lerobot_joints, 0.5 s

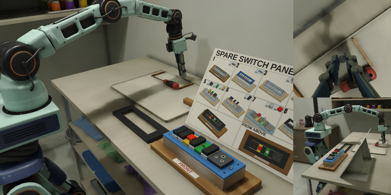R joints -12 70 -9 38 5 63 27, 764 92 60, 17 -5 -98, -34 -94 -1, 17. Torso joints 380. Base. Camera -73 -866 545, 49 76 -44, 82 -56 -6
{"j1.pos": -11.7, "j2.pos": 69.9, "j3.pos": -9.2, "j4.pos": 37.9, "j5.pos": 4.7, "j6.pos": 63.1, "j7.pos": 27.1, "grip.pos": 12, "t1.pos": 380.0, "forward.pos": 0.0, "left.pos": 0.0, "turn_left.pos": 0.0}

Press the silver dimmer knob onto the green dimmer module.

{"j1.pos": -13.7, "j2.pos": 48.7, "j3.pos": -11.8, "j4.pos": 67.4, "j5.pos": 4.5, "j6.pos": 56.3, "j7.pos": 31.6, "grip.pos": 7, "t1.pos": 379.8, "forward.pos": 0.0, "left.pos": 0.0, "turn_left.pos": 0.0}
